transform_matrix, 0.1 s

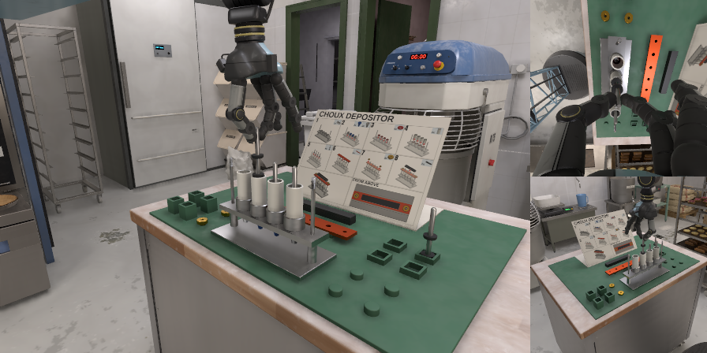R 548 165 1170, 6 0 -100, 98 -18 6, 4, tips 0 -15 175, 30 95 176, 0 12 177, -30 98 175. Camera -15 -260 1277, 78 56 -28, 58 -82 -2
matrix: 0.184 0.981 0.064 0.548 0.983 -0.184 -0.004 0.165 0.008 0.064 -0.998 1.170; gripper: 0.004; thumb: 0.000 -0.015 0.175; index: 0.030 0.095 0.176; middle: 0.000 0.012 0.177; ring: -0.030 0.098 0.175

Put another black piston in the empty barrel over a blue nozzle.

matrix: 0.185 0.981 0.065 0.548 0.983 -0.185 -0.004 0.164 0.008 0.064 -0.998 1.150; gripper: 0.000; thumb: 0.000 -0.003 0.170; middle: 0.000 -0.007 0.168
